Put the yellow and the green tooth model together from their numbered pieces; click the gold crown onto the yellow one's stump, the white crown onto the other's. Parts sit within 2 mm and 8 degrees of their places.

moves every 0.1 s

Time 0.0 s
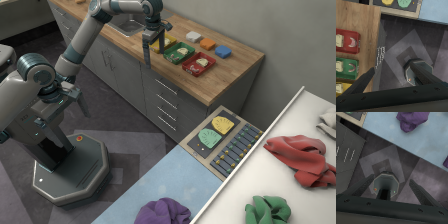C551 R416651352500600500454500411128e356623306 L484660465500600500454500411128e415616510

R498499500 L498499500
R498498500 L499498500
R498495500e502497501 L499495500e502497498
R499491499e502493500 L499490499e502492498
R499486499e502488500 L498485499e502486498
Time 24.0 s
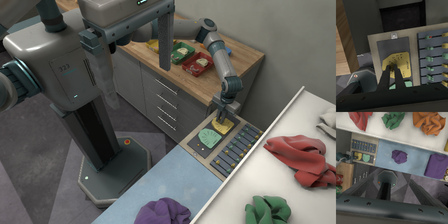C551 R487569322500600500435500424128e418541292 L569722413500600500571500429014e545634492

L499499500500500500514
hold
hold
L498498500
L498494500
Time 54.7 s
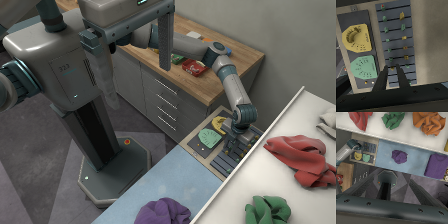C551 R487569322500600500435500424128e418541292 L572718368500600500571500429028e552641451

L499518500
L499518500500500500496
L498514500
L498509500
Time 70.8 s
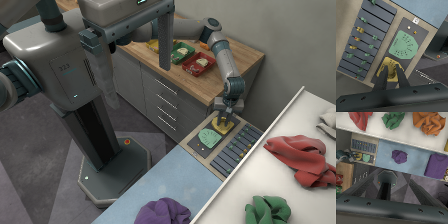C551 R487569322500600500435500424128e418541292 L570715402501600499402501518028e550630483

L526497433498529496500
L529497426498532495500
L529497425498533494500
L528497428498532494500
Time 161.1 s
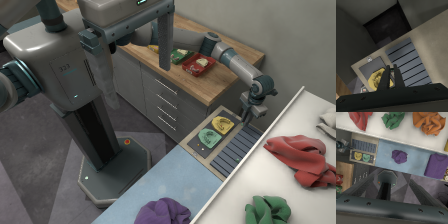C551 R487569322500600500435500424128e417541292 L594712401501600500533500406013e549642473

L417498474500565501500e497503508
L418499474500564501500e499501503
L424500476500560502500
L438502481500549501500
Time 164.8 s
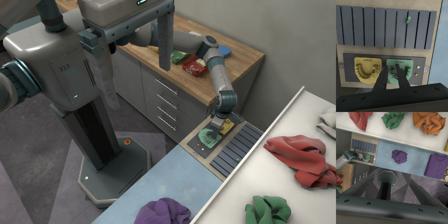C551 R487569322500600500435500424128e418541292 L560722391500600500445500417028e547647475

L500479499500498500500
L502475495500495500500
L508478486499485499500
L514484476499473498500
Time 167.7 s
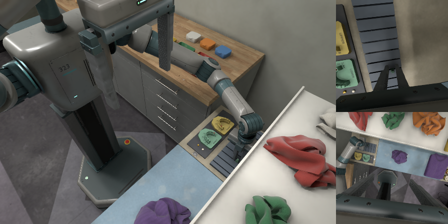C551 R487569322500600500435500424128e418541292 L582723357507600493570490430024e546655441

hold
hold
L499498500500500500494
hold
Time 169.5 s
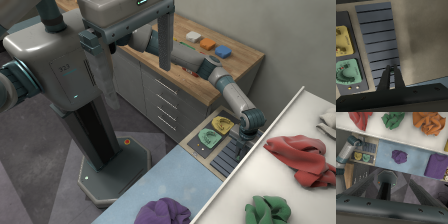C551 R487569322500600500435500424128e418541292 L582716358507599493567490427013e547652443

L482481526504536500500e507486524
L477490533505547500500e506487531
L472496540506556500500e505487537
L470498544506562501500
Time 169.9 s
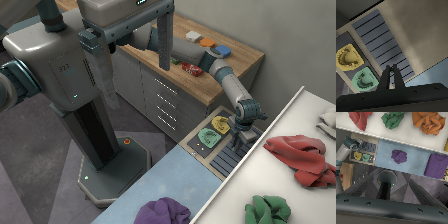C551 R487569322500600500435500424128e418541292 L577712366506600494531493405013e549648452

L468499546506564501500
L468499545506564502500
L470499542505560502500
L474499538504554502500
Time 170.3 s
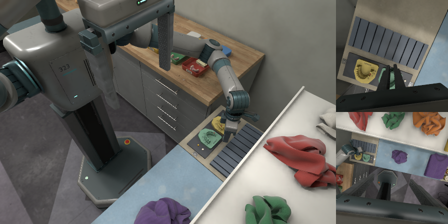C551 R487569322500600500435500424128e418541292 L569711379503600497473498404013e550645465

L479502530503543502500
L484506522502531502500
L490512513502519502500
L494516506
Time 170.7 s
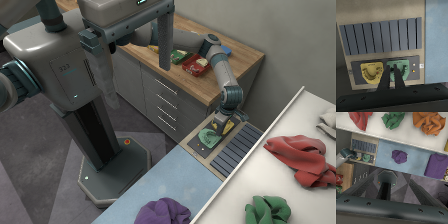C551 R487569322500600500435500424128e418541292 L563713388500600500432500427013e549643473

L497516502
L498514501
hold
L499504500
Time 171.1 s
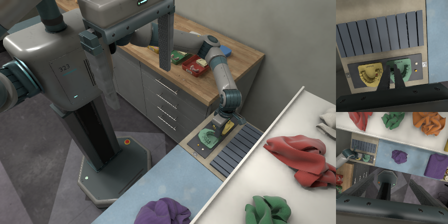C551 R487569322500600500435500424128e418541292 L562718389499600500429500429013e548645473

hold
hold
hold
L498499500
hold
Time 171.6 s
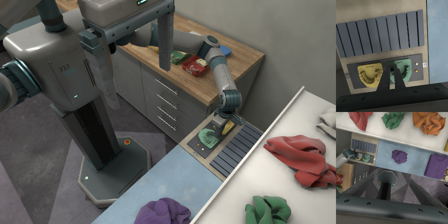C551 R487569322500600500435500424128e418541292 L562718389499600500429500429013e548646472

L497499501
hold
L498500501
L498502501
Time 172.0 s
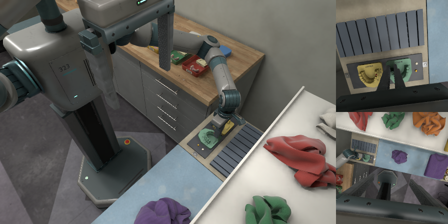C551 R487569322500600500435500424128e418541292 L562719389499600500429500429013e548646473

L499505501
L499506501
L499507500
L499507500
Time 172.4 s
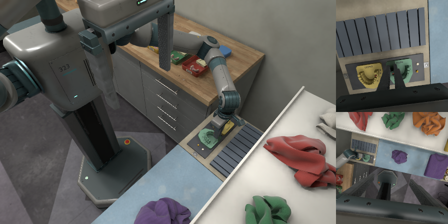C551 R487569322500600500435500424128e418541292 L562721389499600500429500429013e548646473

L499506500
L499504500500500499500
hold
hold
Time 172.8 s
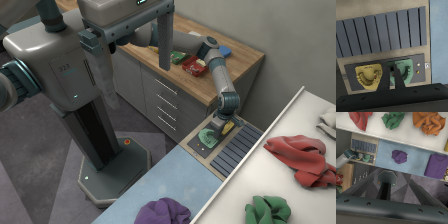C551 R487569322500600500435500424128e418541292 L562722389500600500429500429013e548647473

hold
hold
L499499500
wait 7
L499499500500500500515
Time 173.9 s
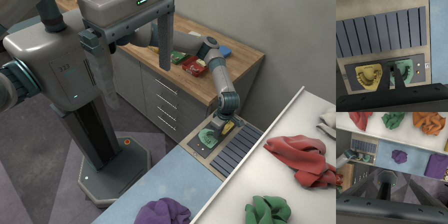C551 R487569322500600500435500424128e418541292 L562722389500600500429500429013e548647473

hold
hold
hold
L498497500500500500494
L498493500
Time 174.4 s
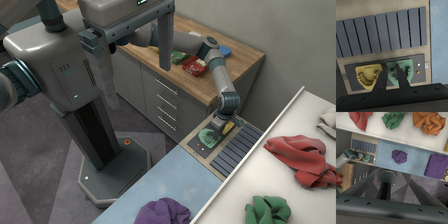C551 R487569322500600500435500424128e418541292 L562722389500600500429500429028e548647473

L498487500500500500493
L497480499500502500500
L495476498500507500500
L487480495500519500500
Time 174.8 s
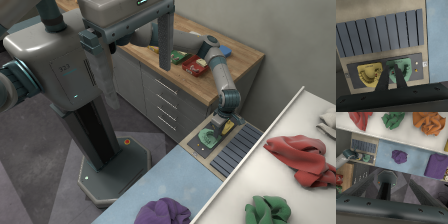C551 R487569322500600500435500424128e418541292 L562718389500600500428500431019e548645473

L479486491500532500500
L468492486500547500500
L461496482500559500500
L456498481500566500500
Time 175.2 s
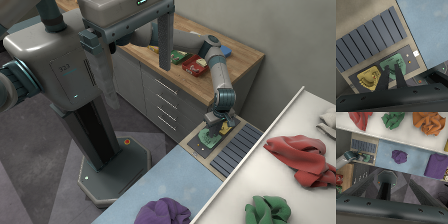C551 R487569322500600500435500424128e418541292 L554714386500600500406500465019e549644471

L456499481500567500500
L459499484500562500500e504498480
L465502486500553500500
L475508490500538500500
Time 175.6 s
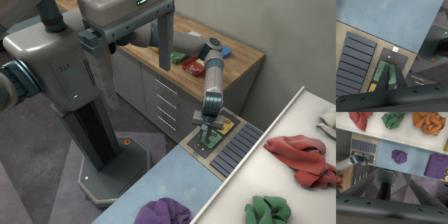C551 R487569322500600500435500424128e418541292 L542714381500600500405500531019e550644465

L485514494500523500500
L492516497
L496515499
L498509500500502500500
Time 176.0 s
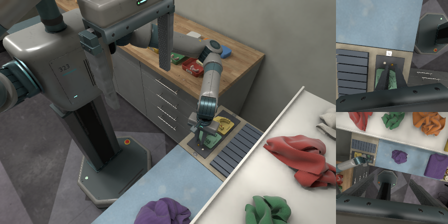C551 R487569322500600500435500424128e418541292 L538719379500600500413500550019e550646463

hold
L498501500
hold
hold
hold
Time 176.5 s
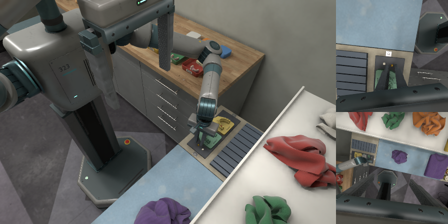C551 R487569322500600500435500424128e418541292 L538720379500600500414500550019e549647463

L499504500
L499509500500499500500
L499512500
L499512500
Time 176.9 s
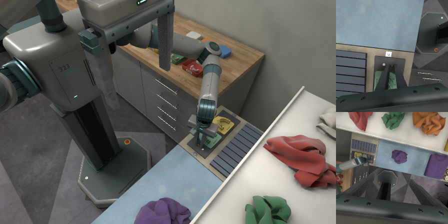C551 R487569322500600500435500424128e418541292 L538723379500600500413500550019e549648463

L499509500
L499506500
hold
L498501500
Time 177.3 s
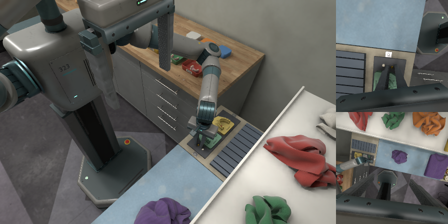C551 R487569322500600500435500424128e418541292 L538725379500600500413500550019e548649463

hold
hold
hold
L499499500500500500494
hold
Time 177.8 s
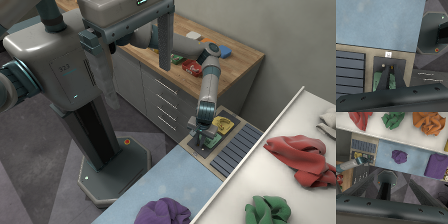C551 R487569322500600500435500424128e418541292 L538725379500600500413500550013e548649463

L499499500500500500495
hold
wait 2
L499492500
L499484500
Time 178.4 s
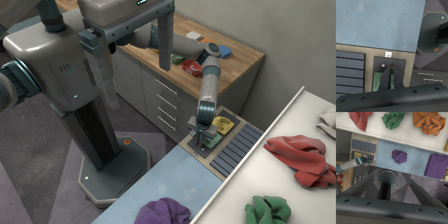C551 R487569322500600500435500424128e418541292 L538725379500600500413500550009e548649463

L499473500
L500467501500499500500
L505466505500492500500
L512471511500483500500
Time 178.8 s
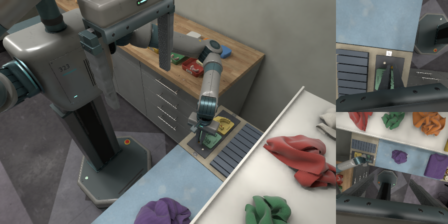C551 R487569322500600500435500424128e418541292 L538717379500600500412500548009e550645464

L523480520500467500500
L534489528500453500500
L544495536500439500500e496491534
L550499540500432500500
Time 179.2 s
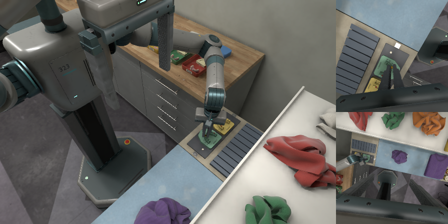C551 R487569322500600500435500424128e418541292 L547712386500600500400500509009e549643471

L550500541500430500500
L547499539500434500500
L538500533500445500500
L529501525501458499500
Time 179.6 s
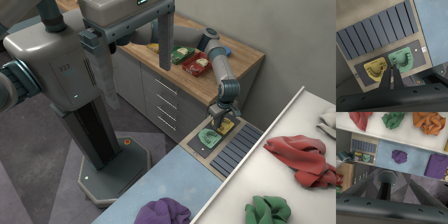C551 R487569322500600500435500424128e418541292 L563712398499600500419499442009e548640482

L518504515501474499500
L509506508
L502506503
L500505501
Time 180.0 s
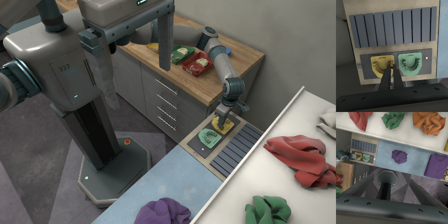C551 R487569322500600500435500424128e418541292 L567714402500600500433500425009e547641484

L499503500
hold
hold
hold
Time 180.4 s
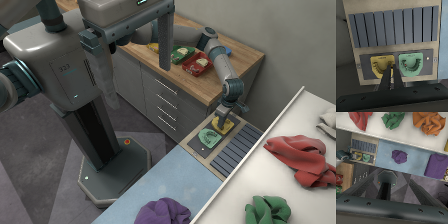C551 R487569322500600500435500424128e418541292 L567715402500600500434500425009e547641484

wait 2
L499500500
L500500501
L501500502
L503499503
L504499504
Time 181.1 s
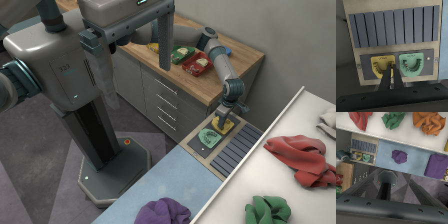C551 R487569322500600500435500424128e418541292 L568716402500600501434500425009e547641484

L503499503
L502499502
L500500501
L500502500
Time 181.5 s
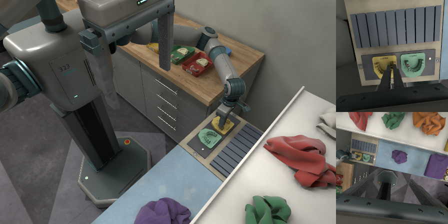C551 R487569322500600500435500424128e418541292 L569716403500600500434500425009e546641485

L499502500
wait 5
L499500500
hold
hold
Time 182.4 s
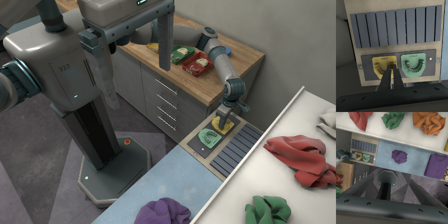C551 R487569322500600500435500424128e418541292 L569717403500600500434500425009e546641485

L499500500499500500505
hold
L499501501500500500500
hold
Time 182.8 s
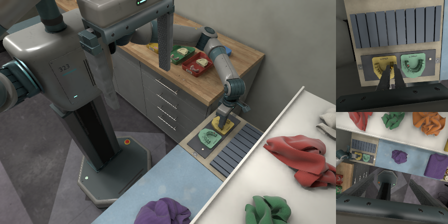C551 R487569322500600500435500424128e418541292 L569716403500600500434500425013e546641485

L499499501
L499497501
L499496501500500500495
hold
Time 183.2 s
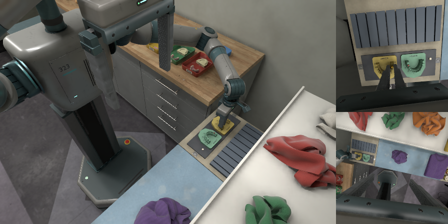C551 R487569322500600500435500424128e418541292 L569716403500600500434500425009e546641485

L499496500500500500497
hold
hold
L499500499
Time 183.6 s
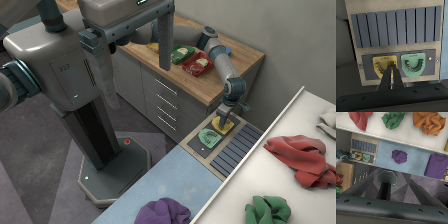C551 R487569322500600500435500424128e418541292 L569716403500600500434500425008e546641485

L499502500
L499504500
L498505500
hold
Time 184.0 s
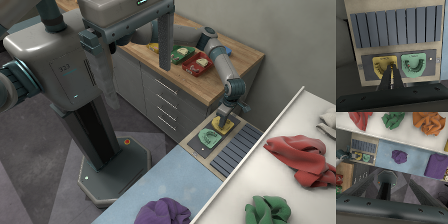C551 R487569322500600500435500424128e418541292 L570717403500600500434500425008e546641485

L498503500
hold
hold
L498502500
L499500500500500500507
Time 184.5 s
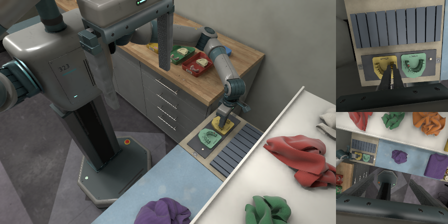C551 R486569322500600500435500424128e418541292 L570717403500600500434500425008e546641485

hold
hold
hold
hold
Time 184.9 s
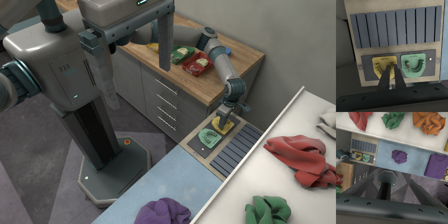C551 R487569322500600500435500424128e418541292 L570717403500600500434500425015e546641485

L499497501
L499495501
L499494501
hold
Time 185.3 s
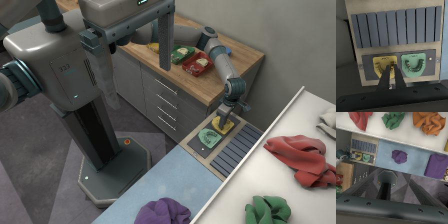C551 R487569322500600500435500424128e418541292 L570716403500600500434500425015e546641485

hold
hold
hold
hold
L498499500500500500495
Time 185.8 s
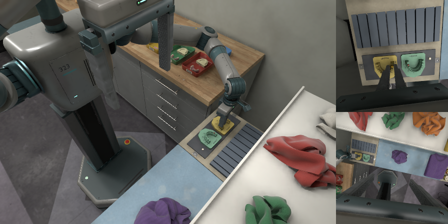C551 R487569322500600500435500424128e418541292 L570715403500600500434500425015e546641485

hold
L498499500500500500496
hold
L499499500500500500497
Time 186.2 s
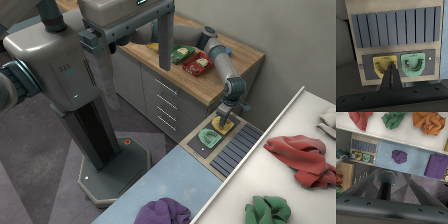C551 R487569322500600500435500424128e418541292 L570715403500600500434500425000e546641485

hold
L499500500
L498502499
L498504499
L498505499
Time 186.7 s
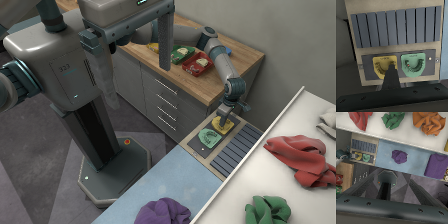C551 R487569322500600500435500424128e418541292 L570716403500600500434500425000e546641485

L498505500
hold
hold
hold
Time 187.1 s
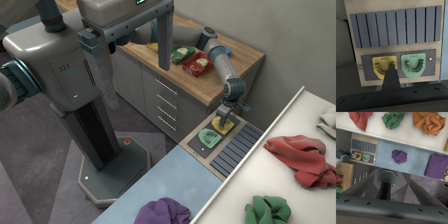C551 R486569322500600500435500424128e418541292 L569717403500600500434500425000e546641485

L498500500500500500519
L498497500
L497493499500498500500
L495491496500494500500
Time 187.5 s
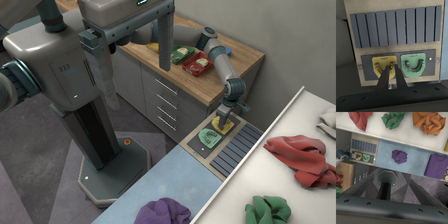C551 R487569322500600500435500424128e418541292 L569717403500600500434500425019e546641485

L486490486500483500500e504500488
L477493474500471500500e504509479
L466496461500457500500e503520467
L459499452500447500500
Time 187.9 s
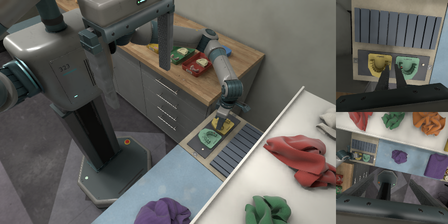C551 R487569322500600500435500424128e418541292 L564714397500600500454500411019e547643481

L455500447500441500500
L453499446500438500500
L456500449500441500500
L460501454500447500500
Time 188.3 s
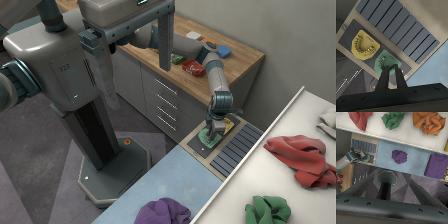C551 R487569322500600500435500424128e418541292 L551714381500600500515500401019e547652466

L470506466500460500500
L480512478500474500500
L489515489500486500500
L495515496
